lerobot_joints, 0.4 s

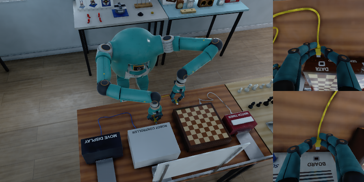R joints 117 38 -79 84 94 -80 -26, 540 19 46, 2 10 -99, -12 99 10, 7, tips 0 -13 145, 12 9 146, -12 12 147. L joints 127 86 -104 134 84 -63 -19, 432 214 46, 19 -6 -98, 9 99 -4, 7, tips 0 13 145, 12 -11 145, -12 -13 146. Torso joints 364. Base. Camera 1155 -288 1178, -60 17 -78, 24 97 2
{"right_j1.pos": 116.5, "right_j2.pos": 38.2, "right_j3.pos": -79.2, "right_j4.pos": 84.4, "right_j5.pos": 93.9, "right_j6.pos": -80.2, "right_j7.pos": -25.7, "right_grip.pos": 5, "right_thumb_x.pos": 0.0, "right_thumb_y.pos": -13.5, "right_thumb_z.pos": 145.1, "right_index_x.pos": 11.5, "right_index_y.pos": 9.3, "right_index_z.pos": 146.3, "right_middle_x.pos": -11.5, "right_middle_y.pos": 11.6, "right_middle_z.pos": 146.7, "left_j1.pos": 127.4, "left_j2.pos": 85.7, "left_j3.pos": -103.9, "left_j4.pos": 134.1, "left_j5.pos": 84.1, "left_j6.pos": -63.4, "left_j7.pos": -18.9, "left_grip.pos": 6, "left_thumb_x.pos": 0.0, "left_thumb_y.pos": 12.8, "left_thumb_z.pos": 144.6, "left_index_x.pos": 11.5, "left_index_y.pos": -10.6, "left_index_z.pos": 145.4, "left_middle_x.pos": -11.5, "left_middle_y.pos": -12.8, "left_middle_z.pos": 146.5, "t1.pos": 363.9, "forward.pos": 0.0, "left.pos": 0.0, "turn_left.pos": 0.0}

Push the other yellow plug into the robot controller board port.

{"right_j1.pos": 116.5, "right_j2.pos": 37.3, "right_j3.pos": -79.0, "right_j4.pos": 81.2, "right_j5.pos": 94.1, "right_j6.pos": -80.5, "right_j7.pos": -28.0, "right_grip.pos": 0, "right_thumb_x.pos": 0.0, "right_thumb_y.pos": 5.1, "right_thumb_z.pos": 136.4, "right_index_x.pos": 11.5, "right_index_y.pos": -4.5, "right_index_z.pos": 140.3, "right_middle_x.pos": -11.5, "right_middle_y.pos": -4.3, "right_middle_z.pos": 139.8, "left_j1.pos": 126.9, "left_j2.pos": 85.3, "left_j3.pos": -103.6, "left_j4.pos": 131.7, "left_j5.pos": 84.8, "left_j6.pos": -63.1, "left_j7.pos": -21.0, "left_grip.pos": 0, "left_thumb_x.pos": 0.0, "left_thumb_y.pos": -4.7, "left_thumb_z.pos": 136.1, "left_index_x.pos": 11.5, "left_index_y.pos": 2.7, "left_index_z.pos": 139.8, "left_middle_x.pos": -11.5, "left_middle_y.pos": 2.0, "left_middle_z.pos": 140.6, "t1.pos": 363.8, "forward.pos": 0.0, "left.pos": -0.2, "turn_left.pos": 0.0}
